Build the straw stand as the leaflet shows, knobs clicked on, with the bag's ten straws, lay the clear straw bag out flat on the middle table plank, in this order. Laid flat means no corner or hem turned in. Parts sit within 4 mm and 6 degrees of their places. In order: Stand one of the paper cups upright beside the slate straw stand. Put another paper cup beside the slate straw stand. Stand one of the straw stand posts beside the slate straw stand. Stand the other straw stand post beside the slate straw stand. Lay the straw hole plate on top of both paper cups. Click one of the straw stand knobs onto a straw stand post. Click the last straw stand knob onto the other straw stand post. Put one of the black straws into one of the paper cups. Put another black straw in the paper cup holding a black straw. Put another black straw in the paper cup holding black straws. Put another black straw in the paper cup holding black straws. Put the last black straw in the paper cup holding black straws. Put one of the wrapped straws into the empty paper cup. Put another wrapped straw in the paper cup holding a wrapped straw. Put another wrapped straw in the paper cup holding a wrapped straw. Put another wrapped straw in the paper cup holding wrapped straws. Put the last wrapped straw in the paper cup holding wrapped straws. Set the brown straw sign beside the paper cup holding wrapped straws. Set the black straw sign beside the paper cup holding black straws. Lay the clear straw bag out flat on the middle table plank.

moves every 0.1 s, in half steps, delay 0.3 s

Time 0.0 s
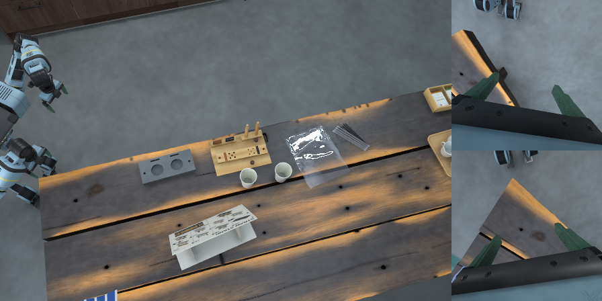C566 R273924425501600500540500591110e225905375 L284913509500600500540500592110e246877572

hold
R500496500 L500496500
R498488501e498488501 L498488501e494486499
R498476501e494476502 L498478501e489470498
R498466501e492466503 L498468501e489460498
R500460500e493460505 L500458500e489454495
R500452500499500498500e493454507 L500450500e488450494
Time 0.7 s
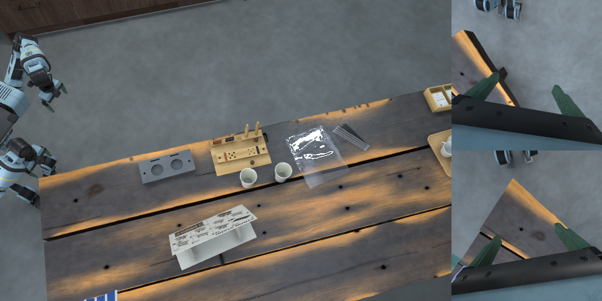C566 R273923425501600500540500591110e224904375 L284912509500600500540500592110e245876572

R500450500e493454507 L499450498499500498500e489452495
R500452500e493454507 L500452500e490454497
R500456500e495456506 L500456500e492454496
R500458500e495458506 L500458500e494456495
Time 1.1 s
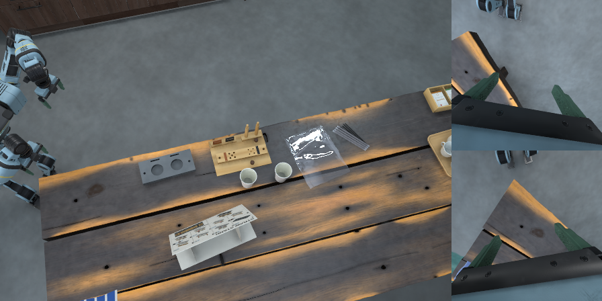C566 R272913425502600499540500591110e223895377 L284902509500600500540500592110e243866571

R500460500e496460505 L500462500e495458496
R500458500e495458506 L500460500e495456496
R500456500e495456506 L500456500e495456496
R500458500e493458505 L500458500e495456496
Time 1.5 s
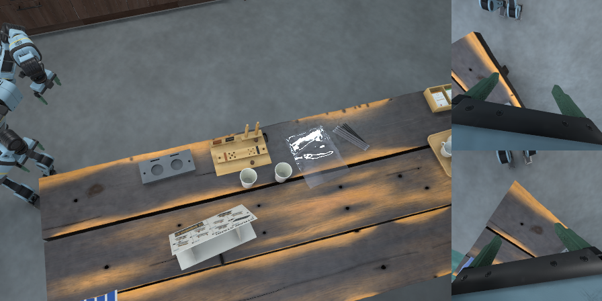C566 R272903425502600499540500591110e222885378 L284892509501600500540500592110e241856570

R500458500e493458505 L500458500e493456497
R500460500e493460505 L500460500e493456497
R500458500e495460506 L498458501e493456497
R500456500e495458506 L498456501e493454497
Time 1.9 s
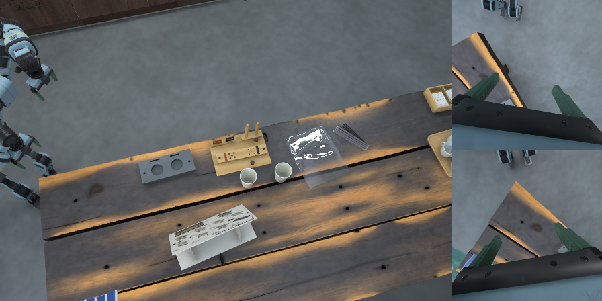C566 R272894425502600499540500592110e220876380 L284883509501600500540500592110e240847570

R500456500e492456506 L500456500e493452497
R498458501e492456506 L500458500e493452497
R500458500e490456507 L500458500e492452499
R500458500e491456509 L500458500e492452499
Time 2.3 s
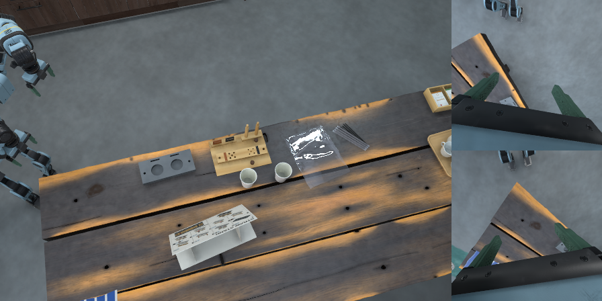C566 R272884425502600499540500592110e219867381 L283873509501600500540500592110e238837569

R500458500e490456510 L500460500e492450499
R500464500e489456508 L502464499e493450497
R502474499e489462508 L502472499e493452497
R503486498e490474507 L503484498e498464497
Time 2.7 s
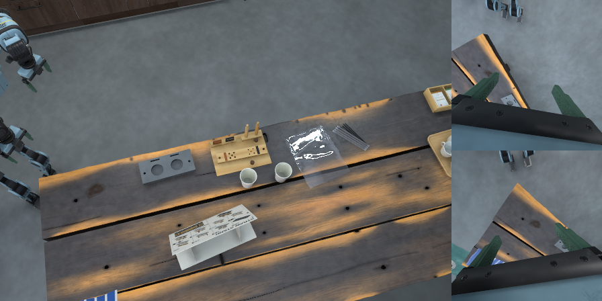C566 R272876425502600499540500591110e217857383 L283865509501600500540500592110e237826568

R504498499501500502500 L503496498501500502500
L504504499
R502502499
hold
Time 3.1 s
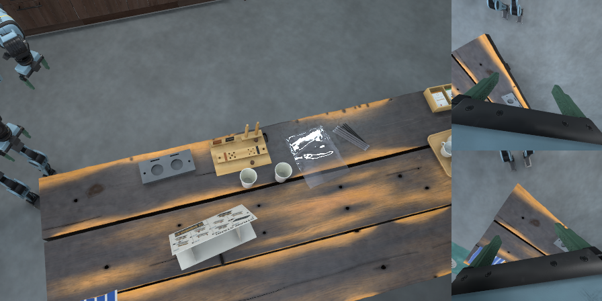C566 R272870425501600499540500592110e215849385 L284859509500600500540500592110e236817568

hold
hold
hold
R502500503502502499500
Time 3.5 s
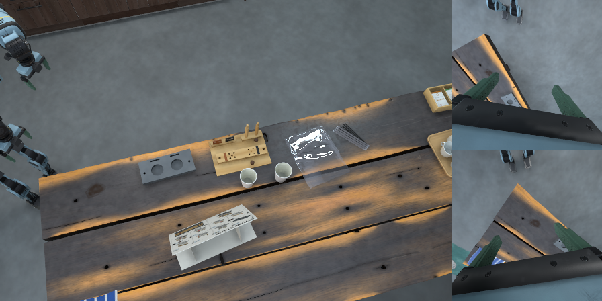C566 R273871425501600500540500592110e215850385 L284860509500600500540500592110e236817567

R503502508506502498500
R502504513510504497500
R504506519513506498500
R507508524518506497500
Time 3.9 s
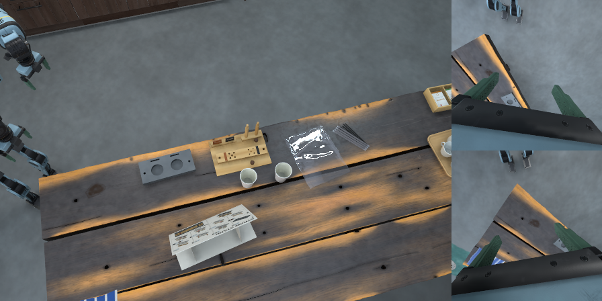C566 R273871426501600501541499591110e215850385 L284860509500600500540500592110e236817567

R509510530523508498500e500512490
R509508533526510499500e498514487
R508508539530514498500e497516482
R509506543534516500500e500524483
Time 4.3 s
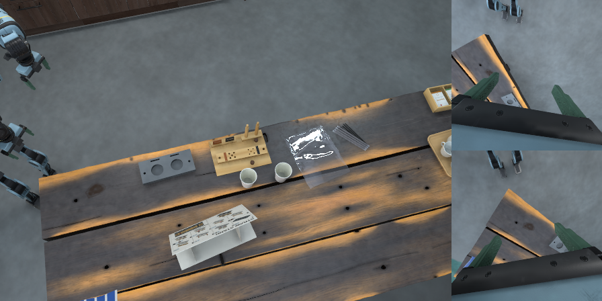C566 R274873430503599512544488589110e216852383 L284860509500600500540500592110e236816567

R508500546538518502500e499524481
R509496550544520503500e496528478
R509486550548522505500e495530476
R508478549550524508500e495534476
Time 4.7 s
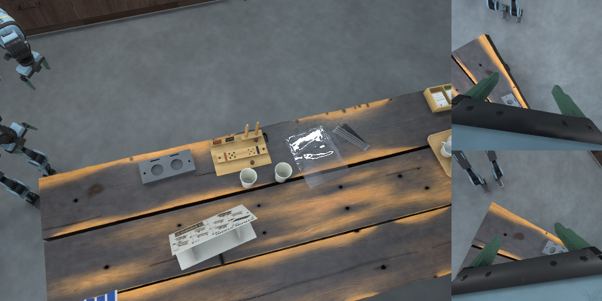C566 R276875439506594534553468578110e215856380 L284860509500600500540500592110e236816567

R507476547554526513500e494540475
R509464543557528518500e491538474
R508454536561530523500e491540474
R511450526564530528500e490546473
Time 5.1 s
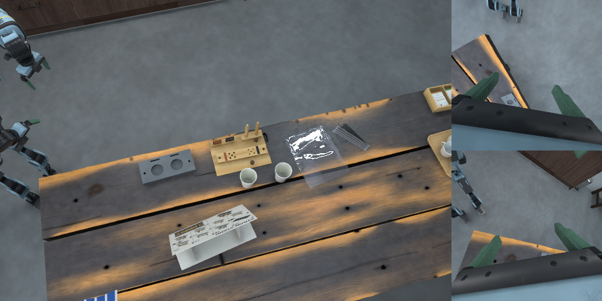C566 R278872449510576564567447552110e215862376 L284860509500600500540500592110e236816567

R513440518567530531500e486544473
R517436503570530536500e483546473
R519432489571528540500e481550474
R525436473573528544500e481550474
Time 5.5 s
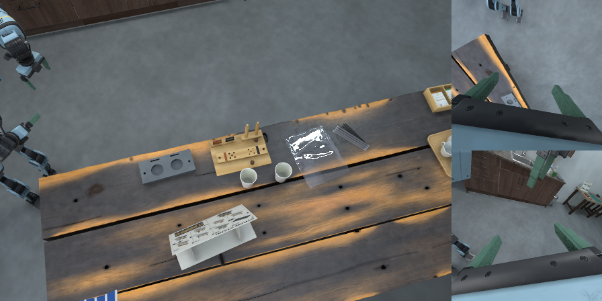C566 R280862457516543589584447510110e213871370 L284860509500600500540500592110e236817567

R527436456575526547500
R530442442576524551500
R534452427578522555500
R536462413578520555500
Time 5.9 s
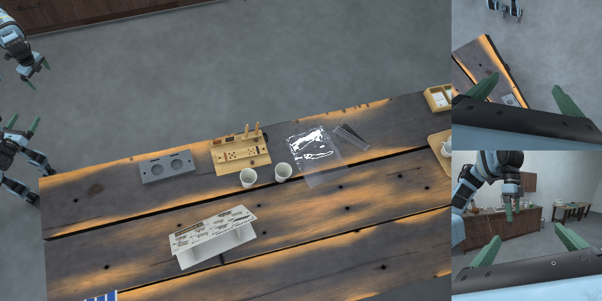C566 R284847453530500596594481471110e209881365 L284860509500600500540500592110e236816567

R538476402580518553500
R538492392581518555500
R536512386581518555500
R534526382582516552500
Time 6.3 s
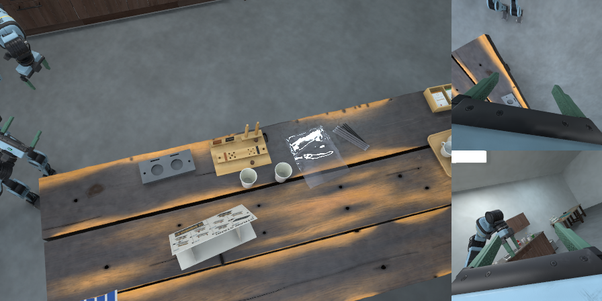C566 R292837436551465578584539463110e204891360 L284860509500600500540500592110e236816567

R531544382582516552500
R524560382581516551500
R514572389577516548500e462536485
R508586394575518547500e462534485
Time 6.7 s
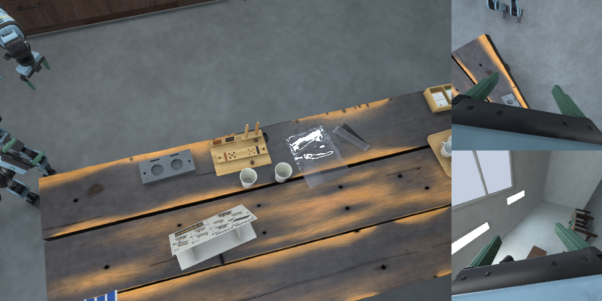C566 R299841411576453544555583494110e197900355 L284860509500600500540500592110e236816567

R498596401573520544500e463530487
R490604411569522542500e463528490
R482608420568522540500e463524490
R472610429565524539500e464522491
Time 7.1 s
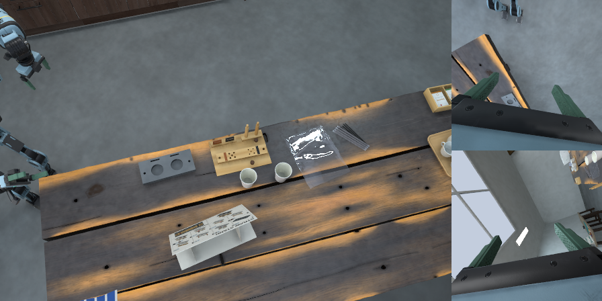C566 R302857388594469511525588541110e188908352 L284860509500600500540500592110e236816567

R463612438561526537500e464522491
R456606445557526535500e465518493
R453606455552526534500e468516493
R448598461548526532500e468512493
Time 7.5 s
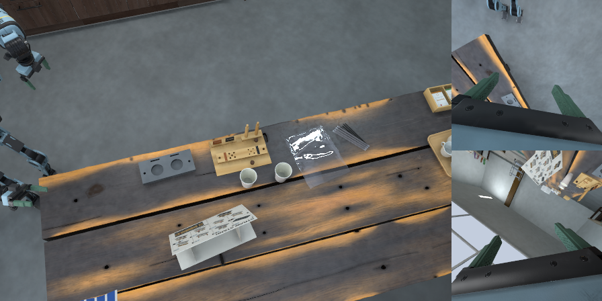C566 R297881371599499486511563577110e180914349 L284860509500600500540500592110e236816567

R445594468544526530500e471512494
R443584472540528528500e471510494
R442578478536526526500e474508494
R443566482534526523500e477506495
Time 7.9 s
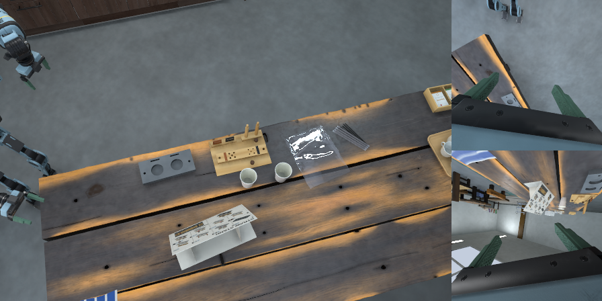C566 R287903361591531474516533593110e173917348 L284860509500600500540500592110e236816567

R445560485530524521500e479506495
R451548486524522520500e480504497
R456542490520518518500e484502499
R463534492516516516500e486502498
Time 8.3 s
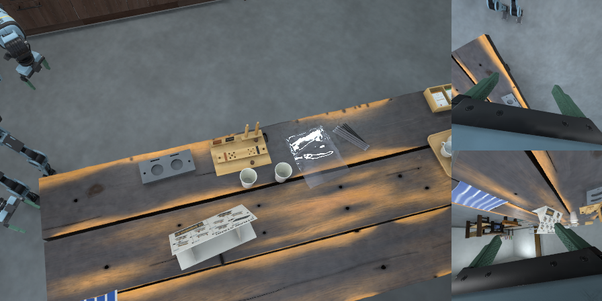C566 R275919357578554469531511595110e166919346 L284860509500600500540500592110e236816567

R469530495513514511500e489502498 L500502500
R478518496509510509500
R483512497506506505500
R490508500502504503500
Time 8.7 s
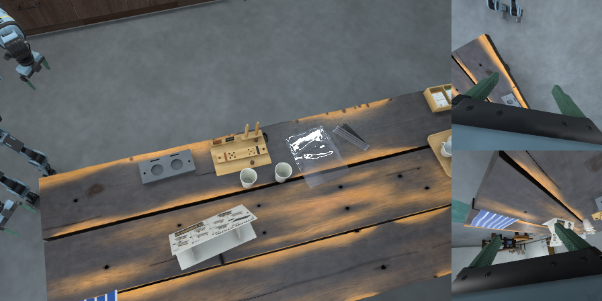C566 R266928354567567468542502591110e162920346 L284860509500600500540500592110e236816567

hold
hold
hold
hold
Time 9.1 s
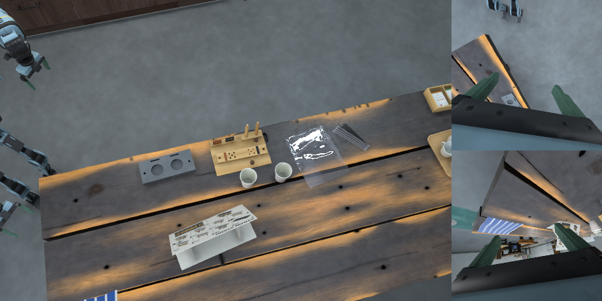C566 R262930354563571467546500589110e161920345 L284860509500600500540500592110e236816567

hold
L503500508500498500500
L508502521500494497500
L515506538501490494500
R500498500 L521510556501486492500
L524516574501482492500
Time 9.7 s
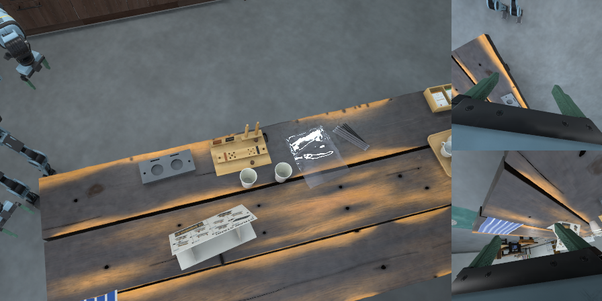C566 R263930354563571467546500589110e161920346 L285860510500600500539500592110e236816567

L526522587501478492500e478526552
L527532596501474492500e476532556
R500500500 L525540603501474492500e477542561
L521552605501474492500e478552565
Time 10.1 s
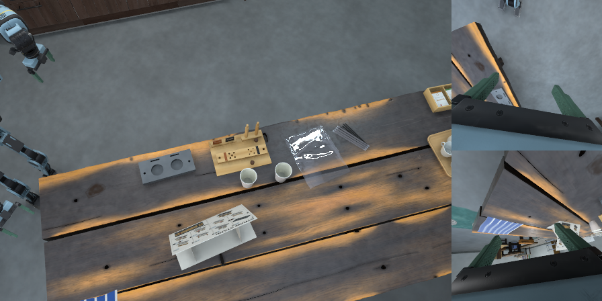C566 R263930354563571467546500589110e161920345 L288862521505600501530497595110e234820575

L519566605500474493500e481562566
L517578596501476494500
L513590584501480494500
L511600563499484496500
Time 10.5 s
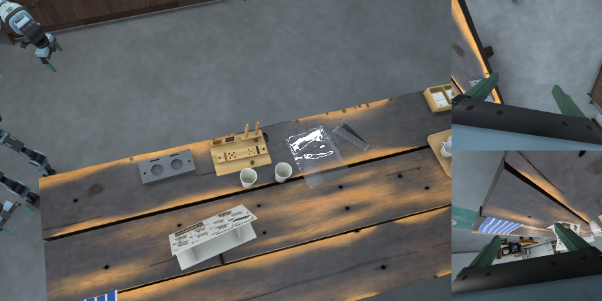C566 R263930354563571467546500589110e161920345 L294872545511599503509496600110e229829588

L510606545499488496500e502594540
L511610522500492497500e512598531
L510608497500496497500e518592519
L513600476499502496500e521586509
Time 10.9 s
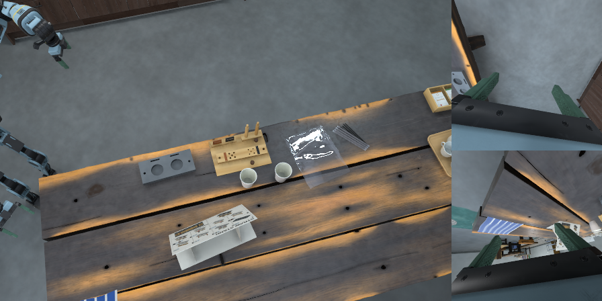C566 R263930354563571467546500589110e161920345 L297892561514599504495497600110e226846601

L513594456498506494500e528592502
L513582439499508491500e533584494
L513568429497512490500e537572483
L508564423499514491500e538566478
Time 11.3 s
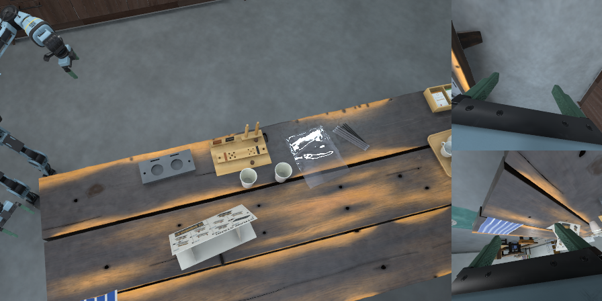C566 R263930354563571467546500589110e161921345 L299915559517598503494498600110e230866605

L512542420499514488500e537552476
L508532423499514488500e538542470
L503528429497514490500e530536473
L502516437497512490500e525526477
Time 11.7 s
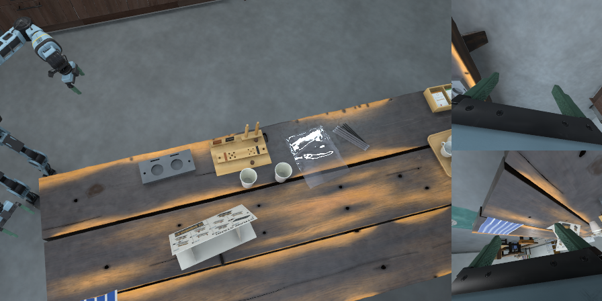C566 R263930354563571467546500589110e161921345 L302928545523597501501499600110e237883602

L501512450497510492500e520520480
L500508463498508494500e516516484
L501504477e510506490
L500502490499502498500
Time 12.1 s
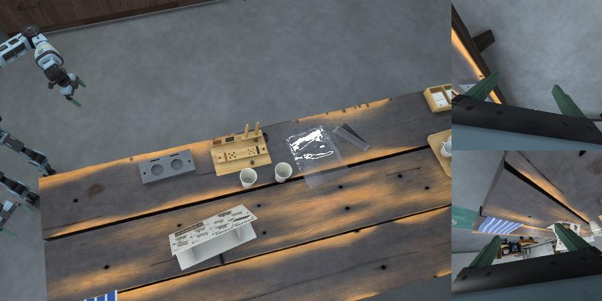C566 R263930354563570467546500589110e161920345 L303934530531595497511500599110e244891596

hold
hold
hold
hold
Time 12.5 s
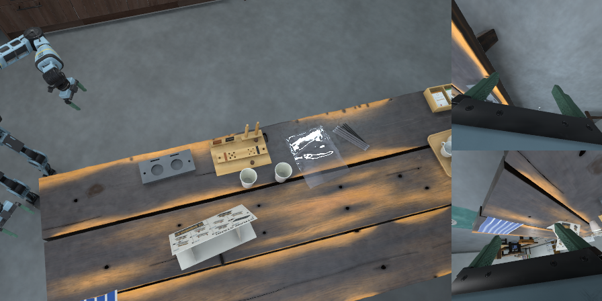C566 R263930354563571467546500589110e161920346 L303935524534594495515500599110e247893594

B501501500
B502503499
B503506498
B504508498
B506510497
B507512496
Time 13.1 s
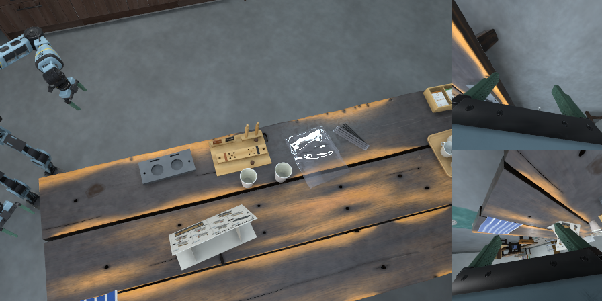C566 R263930354563571467546500589110e162920346 L303935524534594494515500599110e247892595

B508515496
B509517496
B510518495
B511520494
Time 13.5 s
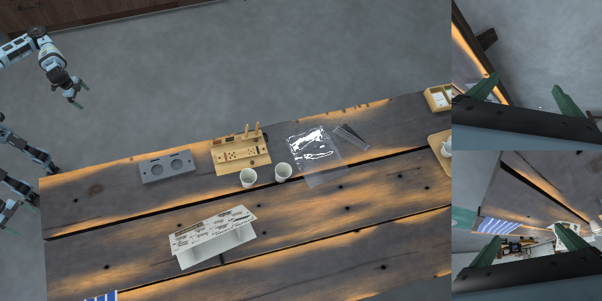C566 R265930356563570467547500588110e164920349 L307935526534594494516500599110e252892597

B512522493
B513524493
B514525493
B515527493
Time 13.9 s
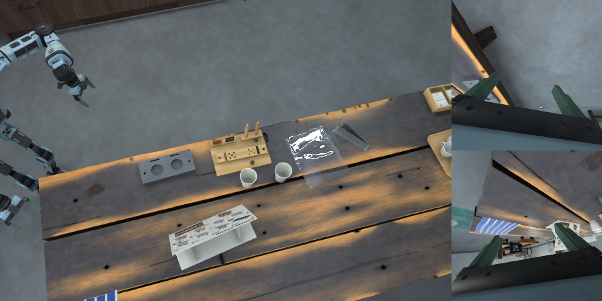C566 R271930360562571466548500588110e169920354 L315935529534594494518500598110e261892601

B516529492
B517531491
B517532491
B518533490
